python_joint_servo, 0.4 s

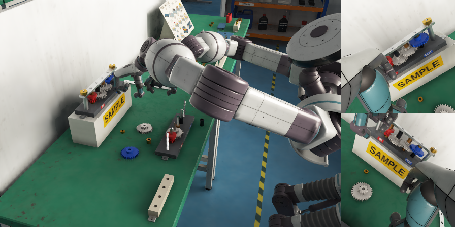R joints 123 34 -71 110 58 -87 60, 770 -5 140, 5 2 -100, 98 19 6, 34, tips 24 21 138, 23 96 140, 9 54 92. L joints -13 141 56 101 82 -58 66, 847 163 205, 7 0 -100, -100 -5 -7, 33, tips 24 -21 139, 23 -95 140, 8 -55 93. Torso joints 280. Base. Camera 266 1194 877, 30 -78 -55, -93 -36 0
right.servo_j([2.147, 0.599, -1.243, 1.927, 1.009, -1.527, 1.053])
right.gripper.move(0.034)
right.move_thumb(0.024, 0.021, 0.138)
right.move_index(0.023, 0.096, 0.140)
right.move_middle(0.009, 0.054, 0.092)
left.servo_j([-0.224, 2.458, 0.976, 1.757, 1.429, -1.017, 1.159])
left.gripper.move(0.033)
left.move_thumb(0.024, -0.021, 0.139)
left.move_index(0.023, -0.095, 0.140)
left.move_middle(0.008, -0.055, 0.093)
torso.move(0.280)
base.move(0.000, 0.000, 0.000)

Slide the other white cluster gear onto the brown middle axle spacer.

right.servo_j([2.149, 0.685, -1.227, 1.842, 1.001, -1.493, 0.982])
right.move_thumb(0.023, 0.021, 0.138)
right.move_index(0.024, 0.096, 0.140)
left.servo_j([-0.224, 2.458, 0.976, 1.756, 1.431, -1.018, 1.158])
